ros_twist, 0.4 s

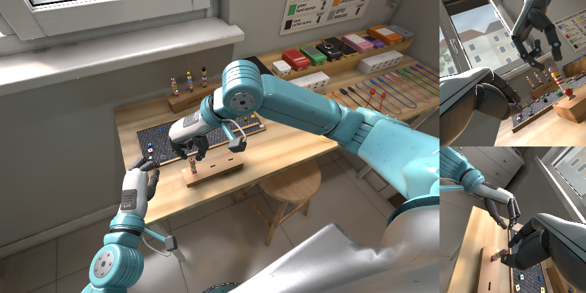R 448 -116 104, -1 0 -100, 58 82 0, 9, tips 15 30 125, 15 63 126, 6 43 74. L 485 -27 59, 64 -49 -59, -60 15 -78, 2, tips 15 -38 124, 21 -55 125, 4 -56 125. Base. Camera 166 -36 523, 52 -29 -80, -49 -87 0

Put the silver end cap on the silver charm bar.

right_twist: {linear: {x: 0.046, y: 0.030, z: 0.030}, angular: {x: -0.01, y: -0.02, z: -0.07}}
right_gripper: {position: 0.008}
right_thumb: {thumb_x: 0.000, thumb_y: 0.000, thumb_z: 0.000}
right_index: {index_x: 0.000, index_y: 0.000, index_z: 0.000}
right_middle: {middle_x: 0.000, middle_y: 0.000, middle_z: 0.000}
left_twist: {linear: {x: 0.000, y: 0.000, z: 0.000}, angular: {x: 0.00, y: 0.00, z: 0.00}}
left_gripper: {position: 0.002}
left_thumb: {thumb_x: 0.000, thumb_y: 0.000, thumb_z: 0.000}
left_index: {index_x: 0.000, index_y: 0.000, index_z: 0.000}
left_middle: {middle_x: 0.000, middle_y: 0.000, middle_z: 0.000}
cmd_vel: {linear: {x: 0.000, y: 0.000}, angular: {z: 0.000}}
